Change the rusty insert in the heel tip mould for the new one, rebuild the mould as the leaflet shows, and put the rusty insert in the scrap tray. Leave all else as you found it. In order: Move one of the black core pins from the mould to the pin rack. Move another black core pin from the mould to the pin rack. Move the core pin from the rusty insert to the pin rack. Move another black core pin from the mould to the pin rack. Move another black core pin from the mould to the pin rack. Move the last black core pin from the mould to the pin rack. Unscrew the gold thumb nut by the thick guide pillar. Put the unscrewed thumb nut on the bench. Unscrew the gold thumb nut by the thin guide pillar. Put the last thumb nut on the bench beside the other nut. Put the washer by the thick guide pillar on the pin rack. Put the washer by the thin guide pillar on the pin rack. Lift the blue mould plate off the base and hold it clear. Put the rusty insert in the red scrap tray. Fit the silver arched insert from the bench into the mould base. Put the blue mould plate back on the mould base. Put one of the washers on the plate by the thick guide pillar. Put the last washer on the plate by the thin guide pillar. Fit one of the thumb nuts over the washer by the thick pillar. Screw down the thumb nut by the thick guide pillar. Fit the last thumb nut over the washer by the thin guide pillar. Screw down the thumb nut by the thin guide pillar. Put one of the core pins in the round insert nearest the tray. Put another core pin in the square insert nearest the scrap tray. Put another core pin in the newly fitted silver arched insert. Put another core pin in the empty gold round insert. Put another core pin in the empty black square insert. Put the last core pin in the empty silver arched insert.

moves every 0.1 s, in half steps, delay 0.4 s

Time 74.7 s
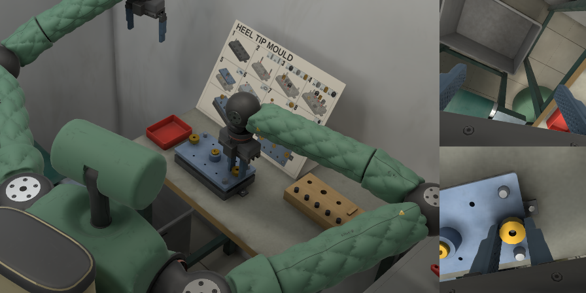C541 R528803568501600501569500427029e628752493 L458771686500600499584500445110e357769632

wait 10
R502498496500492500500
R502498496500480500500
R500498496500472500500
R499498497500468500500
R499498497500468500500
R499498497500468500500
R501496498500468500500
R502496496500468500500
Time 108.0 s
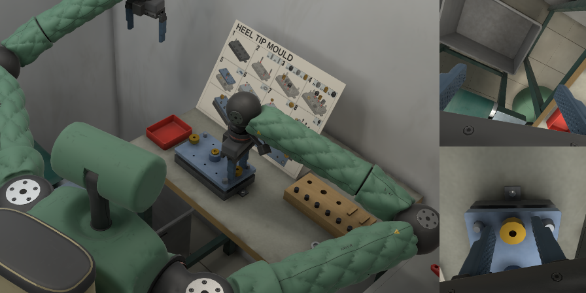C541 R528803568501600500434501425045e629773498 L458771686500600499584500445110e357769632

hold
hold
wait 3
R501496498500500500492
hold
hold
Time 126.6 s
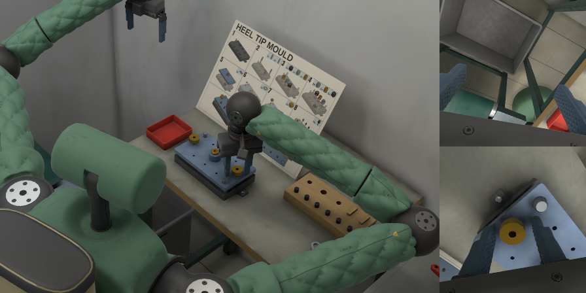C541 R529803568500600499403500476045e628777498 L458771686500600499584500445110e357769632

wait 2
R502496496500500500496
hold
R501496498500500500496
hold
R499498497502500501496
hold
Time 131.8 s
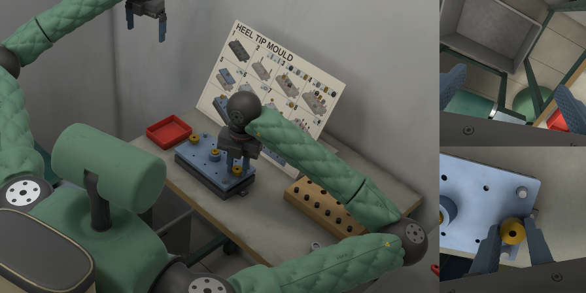C541 R528802568500600501597501474029e625793504 L458771686500600499584500445110e357769632

R501498498500438500500
R501498498500470500500
hold
hold
R501498498500500500500
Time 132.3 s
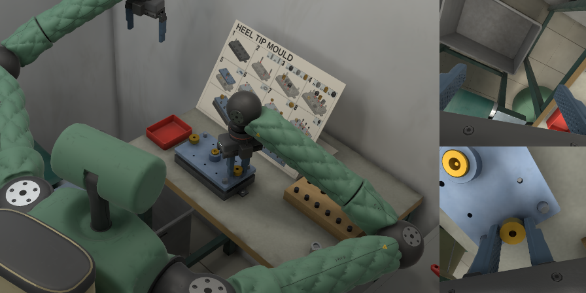C541 R528802568499600501587501550029e624797505 L458771686500600499584500445110e358769632

R499498497e501498498
R499496497
R501498498e497510501
hold
hold
hold
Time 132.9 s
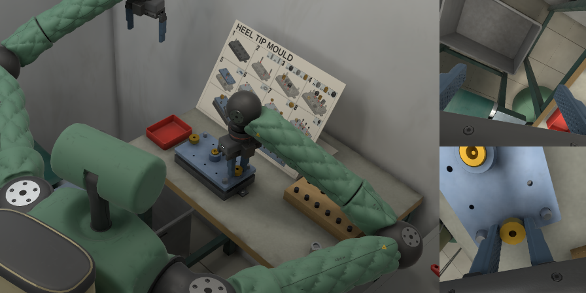C541 R528802568499600500583501556029e624796505 L458771686500600499584500445110e357769632

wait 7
R499498497
hold
hold
hold
hold
hold
R501498498500500500516
hold
hold
hold
hold
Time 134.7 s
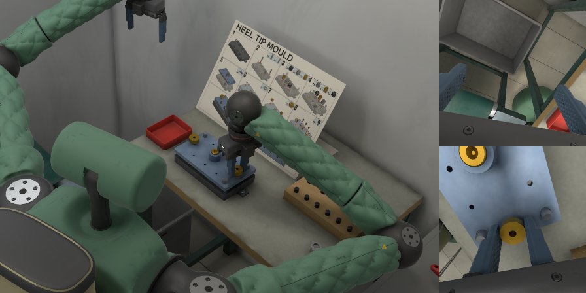C541 R528802568499600500583501556029e624797505 L458771686500600499584500445110e357769632

R500496496
hold
hold
hold
hold
hold
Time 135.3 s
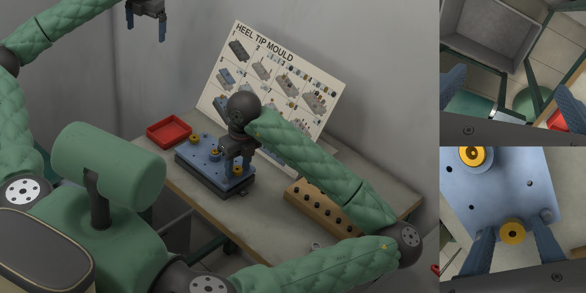C541 R528802568499600500583501556045e624797505 L458771686500600499584500445110e357769632

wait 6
R499498497500508500500
R499498497500530500500
R501498498500552500500
R501498498500562500500
R499498497500562500500
R499496497500562500500
R502496496500562500500
R502496496500562500500
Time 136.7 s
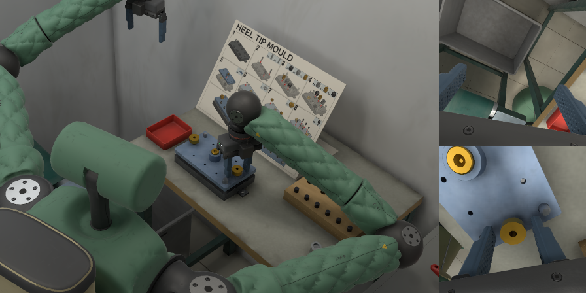C541 R528802568499600500595501532045e624796505 L458771686500600499584500445110e357769632

R499498497500562500500
R499498497500562500500
R501498498500562500500
R501498498502562501500
R501498498502564501500
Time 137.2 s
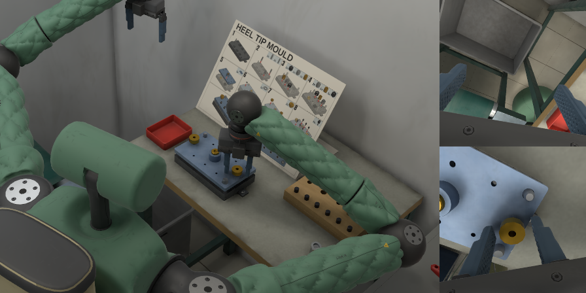C541 R528802568500600500598501480045e625794504 L458771686500600499584500445110e357769632

R502496496500564500500
R499496497500562500500
R499496497500562500500
R501498498500564500500
R501498498500564500500
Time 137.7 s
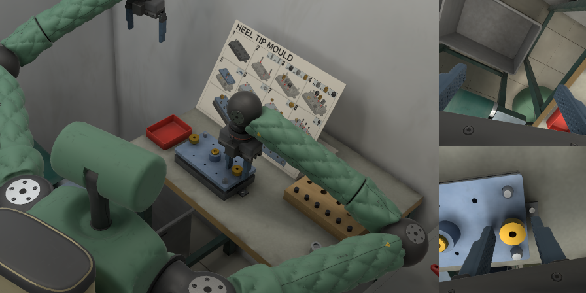C541 R528803568500600501567501426045e626791503 L458771686500600499584500445110e357769632

R501498498500562500500
R500496496500562500500
R500496496500562500500
R501498498500564500500
R501498498500564500500
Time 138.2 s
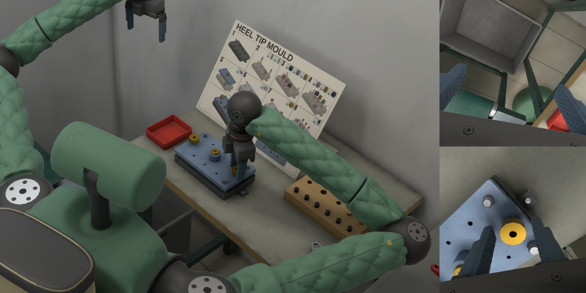C541 R528802569500600500515500401045e626789502 L458771686500600499584500445110e357769632

R499498497502562501500
R499496497502562501500
R499498497499564502500
R501498498499562502500
R501498498500556500500
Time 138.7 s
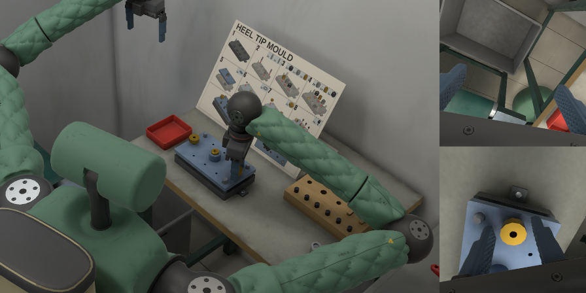C541 R529802568501600500464500407045e627787501 L458771686500600499584500445110e357769632

R499496497500532500500
hold
hold
hold
hold
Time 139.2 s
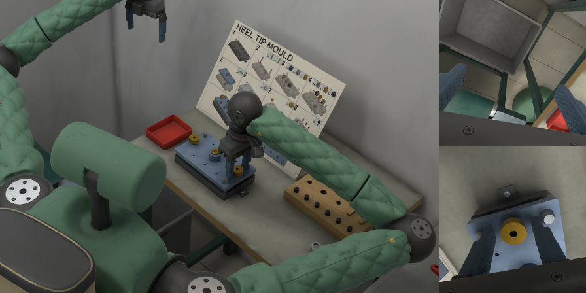C541 R529802568500600500418500443045e627784500 L458771686500600499584500445110e357769632

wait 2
R500498496500500500496
hold
R501498498500500500496
R501496498500500500496
R499496497500500500496
R499498497500500500496
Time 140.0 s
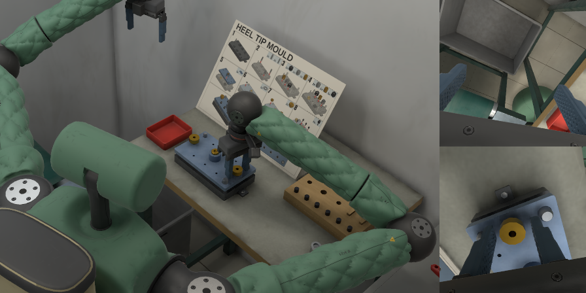C541 R528802568500600499417499444041e627785500 L458771686500600499584500445110e357769632

R501498498500500500496
R501498498502500501496
R502496496503500499496
R500496496501500498496
hold
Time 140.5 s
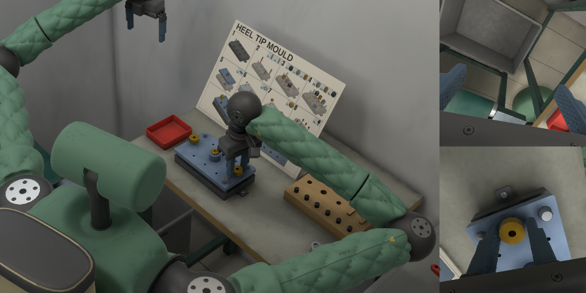C541 R528802568500600499417499444032e627784501 L458771686500600499584500445110e357769632

R499498497500500500496
hold
R499498497500500500505
hold
hold
hold
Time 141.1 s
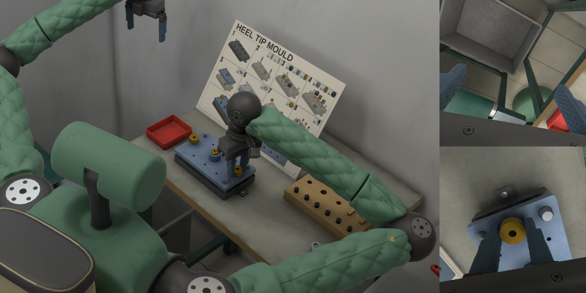C541 R528802568500600500417500444029e627784501 L458771686500600499584500445110e357769632

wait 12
R501496498500490500500
R500496496500460500500
R500496496500432500500
R500496496500422500500
R501496498500418500500
R501496498500418500500
R501496498502420501500
R501496498502420501500
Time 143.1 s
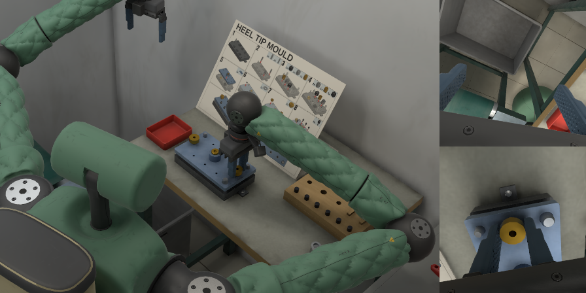C541 R528802568500600500435500424029e627786501 L458771686500600499584500445110e357769632

R502496496500420500500
R502496496500420500500
R501496498502420501500
R501496498502418501500
R501496498502420501500
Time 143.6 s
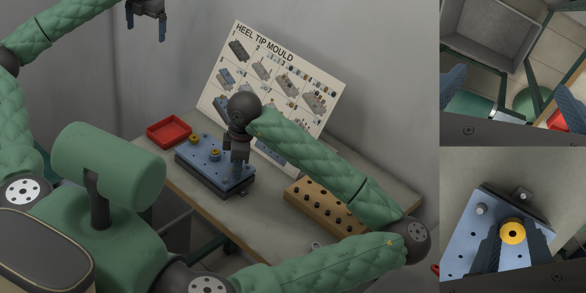C541 R528802568500600500512500401029e626791503 L458771686500600499584500445110e357769632

R502496496502418501500
R502496496502420501500
R499498497503420499500
R499498497503420499500
R499498497500418500500
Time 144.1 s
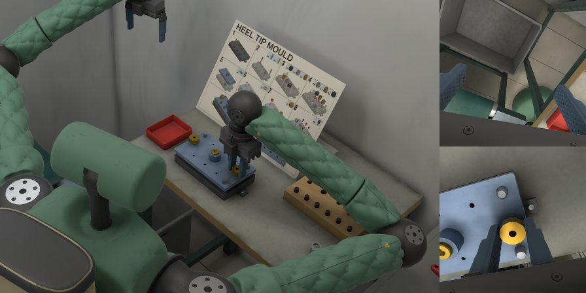C541 R528802568499600500576501435029e625794504 L458771686500600499584500445110e357769632

R499496497500420500500
R499496497500420500500
R499496497500420500500
R499496497502430501500
R499498497502458501500
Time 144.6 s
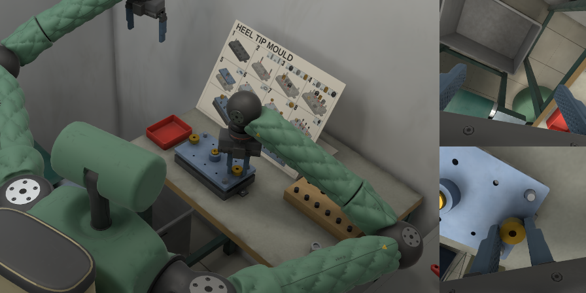C541 R528802568499600501600501497029e624797505 L459771686500600499584500445110e357769632

hold
R499498497500498500500
hold
hold
R499496497e502496496
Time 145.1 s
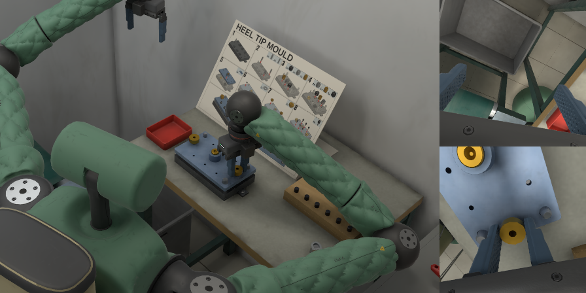C541 R528802568499600500583501556029e623800506 L458771686500600499584500445110e357769632

hold
R499498497e497510501
hold
hold
hold
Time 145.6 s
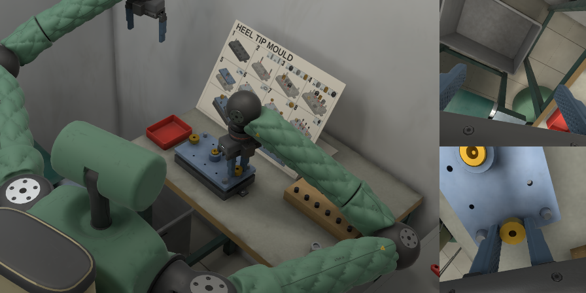C541 R528802568499600500583501556029e623798505 L458771686500600499584500445110e357768632

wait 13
R501498498500500500516
hold
hold
hold
hold
hold
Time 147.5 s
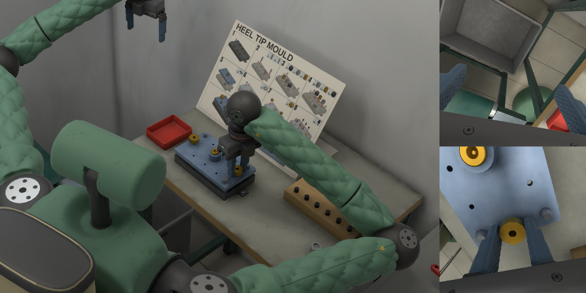C541 R528802568499600500583501556029e623799506 L458771686500600499584500445110e357768632

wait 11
R500496496500512500500
R500496496500536500500
R499498497500554500500
R499498497500562500500
R501498498500564500500
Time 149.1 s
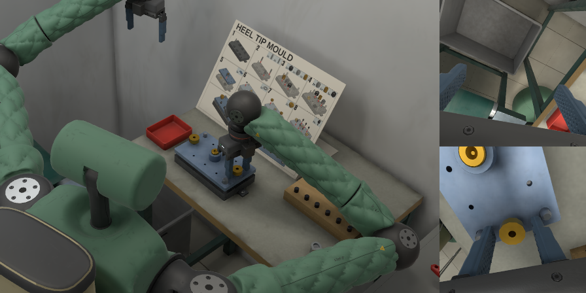C541 R528802568499600500583501555045e623799506 L458771686500600499584500445110e357768632

R501496498500562500500
R501496498500562500500
R500496496500564500500
R500498496500564500500
R499498497500562500500
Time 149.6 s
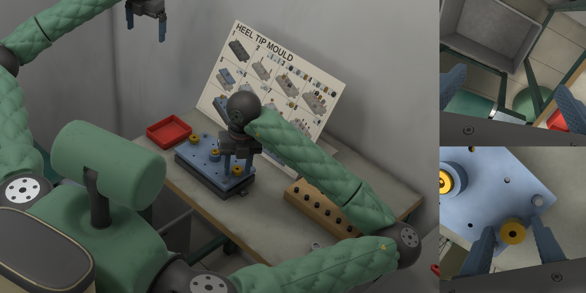C541 R528802568499600500600501507045e623798505 L458771686500600499584500445110e357768632

R501498498500562500500
R501498498500562500500
R499498497502562501500
R499496497502562501500
R499496497500562500500
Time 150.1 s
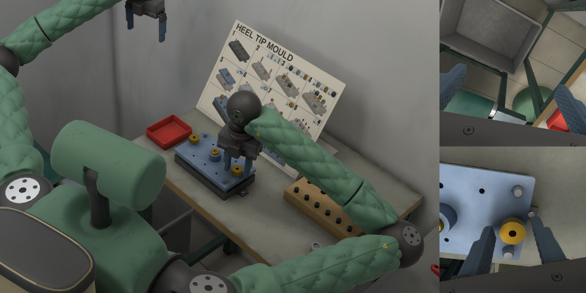C541 R528802568500600500584500446045e624795504 L458771686500600499584500445110e357768632

R499496497500564500500
R499498497500564500500
R502498496499562502500
R502498496499562502500
R501498498500562500500
